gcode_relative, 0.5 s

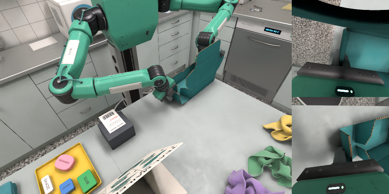R 519 -62 23, -5 40 -91, -12 91 40, 0. L 477 229 22, 8 3 -100, 13 -99 -2, 9. Camera 997 -460 625, -64 35 -68, 55 83 -10

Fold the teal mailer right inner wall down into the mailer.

T1 G91 G1 X-0.5 Y0.6 Z1.7
T2 G91 G1 X0.0 Y0.1 Z0.0 A0.0 B0.0 C0.0 S4.1
